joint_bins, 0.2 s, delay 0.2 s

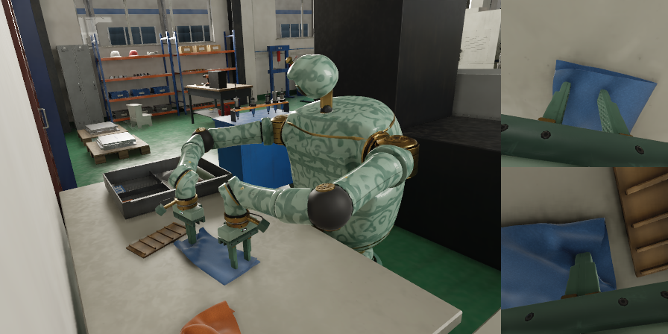R joints 101 34 -98 93 -122 97 18, 551 -161 16, 0 0 -100, 21 -98 0, 0. L joints 101 18 -98 99 115 -98 35, 480 32 15, 0 0 -100, 98 22 0, 40. Torso joints 212. Base. Camera 849 753 570, -48 -82 -32, -85 52 -7

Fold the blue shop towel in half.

128 128 128 124 129 128 124 1 128 128 128 128 128 128 128 92 128 128 128 128
